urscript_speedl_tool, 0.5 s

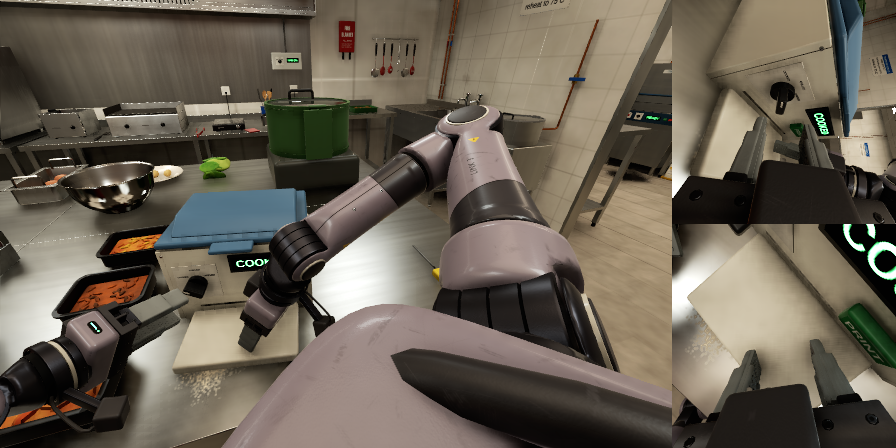R -133 394 330, -41 90 17, 38 0 92, 56. L -255 327 308, 39 26 88, 50 -87 4, 38. Camera 431, 0 49 87, 100 0 0

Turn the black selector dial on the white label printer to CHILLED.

speedl(in_tool([0.000, 0.000, 0.000, 0.00, 0.00, 0.00]), a=5) # right
rq_move(103) # right
speedl(in_tool([0.010, -0.008, 0.066, 0.03, 0.03, -0.01]), a=5) # left
rq_move(152) # left
